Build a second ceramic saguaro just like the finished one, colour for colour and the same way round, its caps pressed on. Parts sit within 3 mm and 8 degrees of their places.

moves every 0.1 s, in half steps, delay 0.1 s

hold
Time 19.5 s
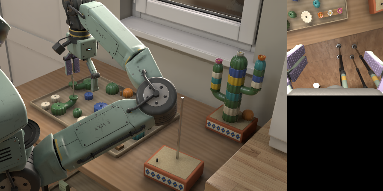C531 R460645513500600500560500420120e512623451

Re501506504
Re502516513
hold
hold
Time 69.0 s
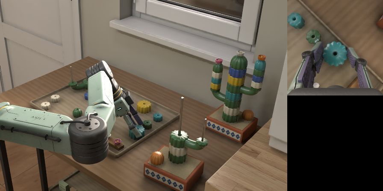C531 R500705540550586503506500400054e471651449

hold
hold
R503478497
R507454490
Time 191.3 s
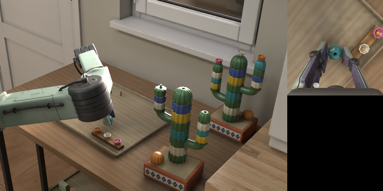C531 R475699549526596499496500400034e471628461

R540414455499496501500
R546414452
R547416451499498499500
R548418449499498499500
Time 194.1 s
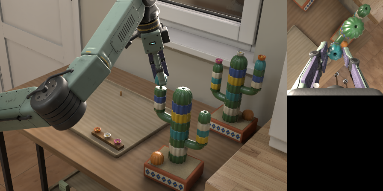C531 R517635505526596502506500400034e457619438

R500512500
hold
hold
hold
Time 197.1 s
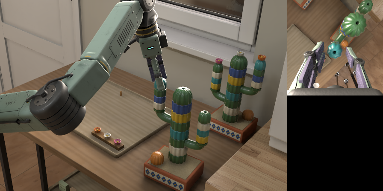C531 R513635505526596502505500400048e456619436

R441492514500522500500e496492499
R437516522500532500500e501500501
R439538529499536501500
R445552531499536501500
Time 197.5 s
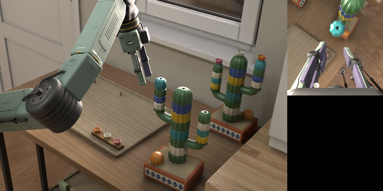C531 R501638509527596496484500401039e455618435

R449562535501538501500
R459568533501538501500
R463570532500536503500
R465570533501536501500
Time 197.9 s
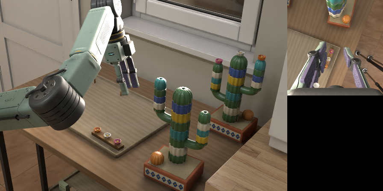C531 R491652516524596488457500410039e457618439

R466572534501538501500
R468572533500538500500
R469572531500538500500
R468574533501538501500
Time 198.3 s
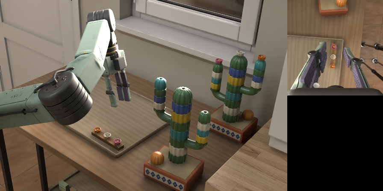C531 R484668523520596482434499425039e461618445

R469572531503536500500
R469572531503538500500e529530537
R470572530501536501500e529534537
R474566525500532500500e523526534
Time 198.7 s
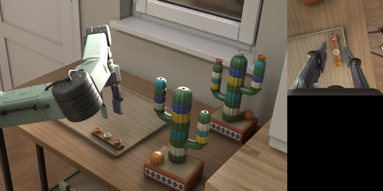C531 R477684530514597478416500446039e467623453

R480556519500528500500
R489532512
hold
hold
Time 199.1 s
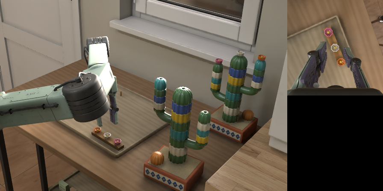C531 R474692533511596476410500457039e470626457

hold
R500516497
R501534496
R500546497500498500500
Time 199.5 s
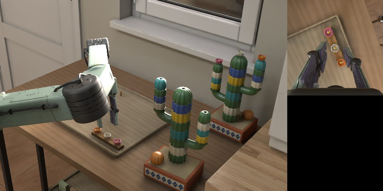C531 R475695532511597476410500457039e470628457

R500548500
R500538500
R500528500500500500480
R500516500
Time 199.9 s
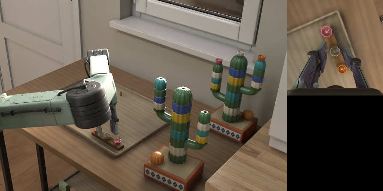C531 R475703532511596476410499456038e471631458

hold
hold
hold
hold
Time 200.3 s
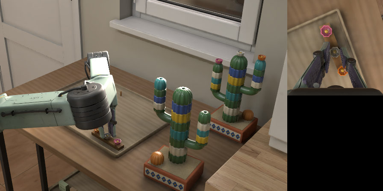C531 R475704532511596476410500456023e471632458

hold
hold
R500480500
R501460499
R510450501501496499500
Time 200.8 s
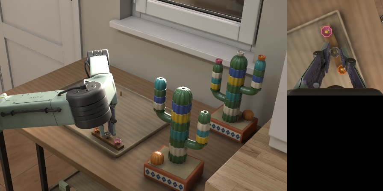C531 R475700532511596476410500456023e471630457

R520450505500492500500
R543444512499484501500
R565438518500480500500
R580434521500476500500
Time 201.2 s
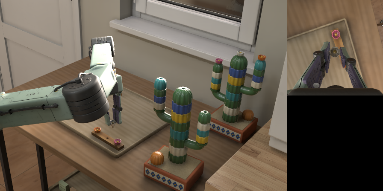C531 R481689534513597478414499448023e470626457

R583436521500474500500
R586438521499474499500
R590436519500474497500
R587434511501476499500
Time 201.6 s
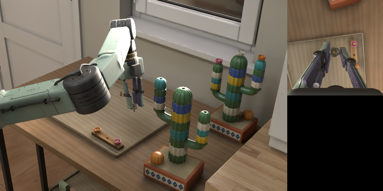C531 R502674539516597481427499432023e470622464

R585430501500474497500
R577428486500474497500
R572424471500474497500
R561424453500476497500
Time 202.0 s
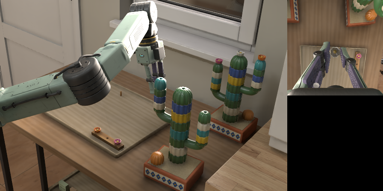C531 R519658536520597485441499419023e469618466

R549426439499476499500
R536430427500474500500
R527432419500474500500
R520436413499474499500
